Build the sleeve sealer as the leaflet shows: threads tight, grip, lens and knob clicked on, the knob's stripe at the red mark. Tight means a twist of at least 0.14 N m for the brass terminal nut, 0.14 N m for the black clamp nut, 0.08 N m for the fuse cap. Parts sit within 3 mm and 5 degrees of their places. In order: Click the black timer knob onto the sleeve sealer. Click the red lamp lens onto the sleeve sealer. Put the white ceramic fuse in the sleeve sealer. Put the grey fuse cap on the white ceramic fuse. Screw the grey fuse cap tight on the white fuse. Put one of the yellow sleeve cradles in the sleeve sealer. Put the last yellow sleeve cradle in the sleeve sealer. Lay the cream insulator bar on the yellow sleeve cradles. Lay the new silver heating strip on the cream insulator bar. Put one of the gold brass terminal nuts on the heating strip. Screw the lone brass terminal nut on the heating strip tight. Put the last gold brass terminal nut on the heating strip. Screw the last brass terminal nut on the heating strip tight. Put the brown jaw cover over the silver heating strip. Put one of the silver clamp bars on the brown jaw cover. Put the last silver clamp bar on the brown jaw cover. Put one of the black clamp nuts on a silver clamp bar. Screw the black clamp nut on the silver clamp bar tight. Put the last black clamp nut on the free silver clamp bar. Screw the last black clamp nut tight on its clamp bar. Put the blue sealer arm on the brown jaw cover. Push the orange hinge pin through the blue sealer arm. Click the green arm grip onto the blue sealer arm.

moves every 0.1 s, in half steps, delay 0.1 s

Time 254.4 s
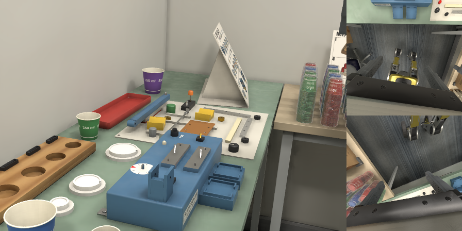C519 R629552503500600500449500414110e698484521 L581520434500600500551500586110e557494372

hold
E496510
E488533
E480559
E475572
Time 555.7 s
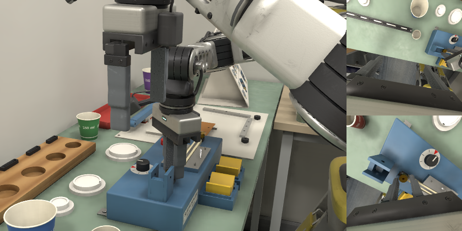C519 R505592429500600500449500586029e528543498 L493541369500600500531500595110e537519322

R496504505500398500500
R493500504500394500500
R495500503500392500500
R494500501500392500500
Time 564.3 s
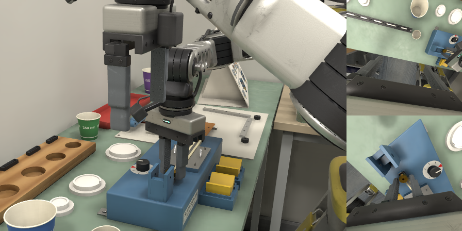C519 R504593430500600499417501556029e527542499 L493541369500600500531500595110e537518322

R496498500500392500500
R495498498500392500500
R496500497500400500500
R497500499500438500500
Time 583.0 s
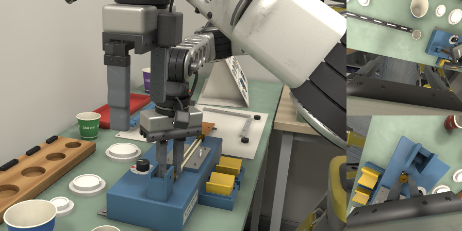C519 R503593430500600500407500462021e527538498 L493541369500600500531500595110e537518322

R505498502499570498500
R505500502499572498500
R504500500500572500500
R504500500502572499500
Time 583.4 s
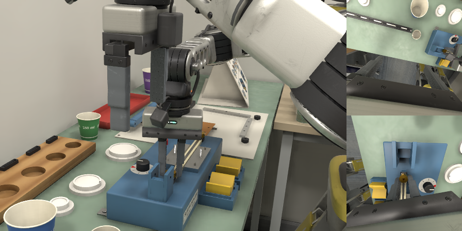C519 R504593430500600499401501512021e527540499 L493541369500600500531500595110e537518322

R504498498502570499500
R504498498500570500500
R504498498500572500500
R501500497500572500500
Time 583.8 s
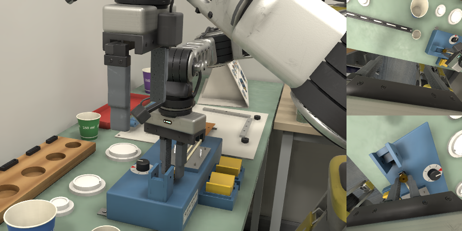C519 R504593430500600500420500560021e527541498 L493541369500600500531500595110e537518322

R501500497500566500500e503516496
R499500498500542500500
hold
hold
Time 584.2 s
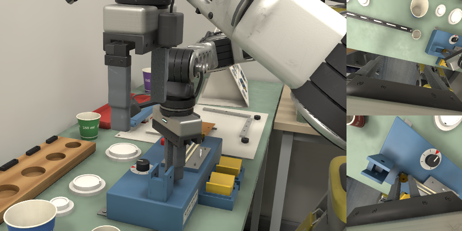C519 R505593429500600500454501589021e528544498 L493541369500600500531500595110e537518322

hold
R498500501500500500508
hold
hold
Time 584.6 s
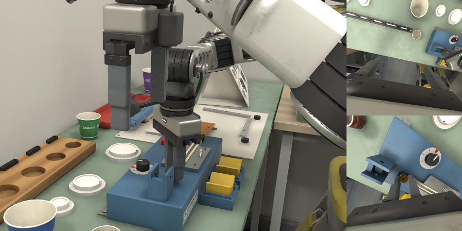C519 R505593429500600500455500589029e528544498 L493541369500600500531500595110e537518322

hold
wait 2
R500500500500492500500
R499498503500456500500
R497498504500416500500
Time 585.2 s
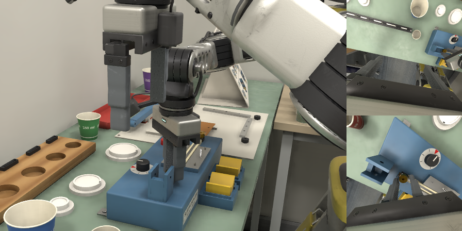C519 R505593429500600500453501588029e528543498 L493541369500600500531500595110e537518322

R497500504500398500500
R495500503500394500500
R495500503500392500500
R494498501500392500500
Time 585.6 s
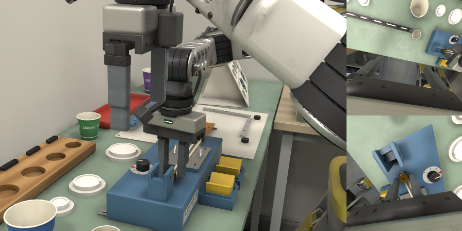C519 R504593430501600500408501539029e527540498 L493541369500600500531500595110e537518322

R495500498499394498500
R495500498499400498500
R497500499500436500500
hold
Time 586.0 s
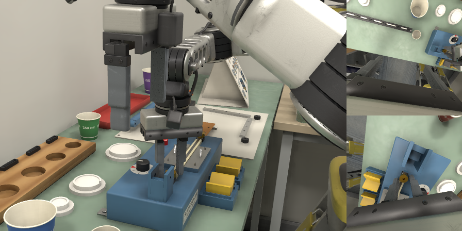C519 R503593430501600500409501458029e526537498 L493541369500600500531500595110e537518322

hold
hold
R500500500500500500490
hold
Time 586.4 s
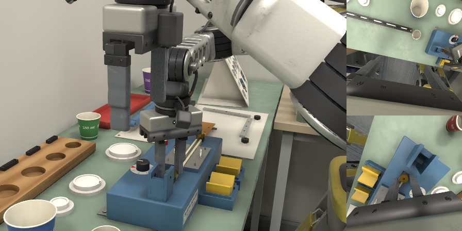C519 R503593430501600501411501455028e526537498 L493541369500600500531500595110e537518322

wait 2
R500500500500500500497
hold
R503500501500516500500
R503500501500544500500
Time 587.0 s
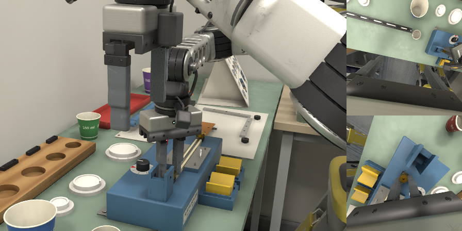C519 R503593430500600500409501458021e526537498 L493541369500600500531500595110e537518322

R504500500500564500500e504514503
R504500500500570500500
R504500500500570500500
R504500500500572500500
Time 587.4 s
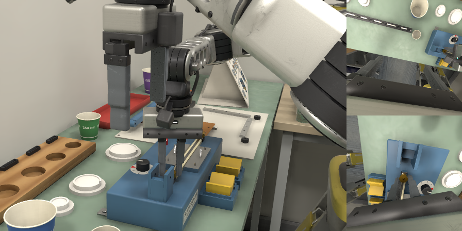C519 R503593430501600500400501499021e527539498 L493541369500600500531500595110e537518322

R504500500500572500500
R504500500500570500500
R504500498500570500500
R504500498500572500500
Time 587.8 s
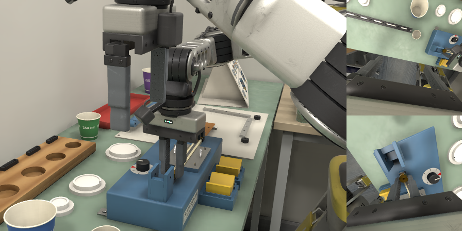C519 R504593430501600500416501555021e527541498 L493541369500600500531500595110e537518322

R504500498500572500500
R504500498500570500500
R502500499500554500500
R500500500500528500500
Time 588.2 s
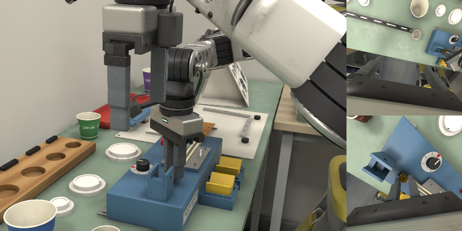C519 R505593429500600500451501587021e528542498 L493541369500600500531500595110e537518322

R501500502
hold
hold
R501500502500500500508
hold
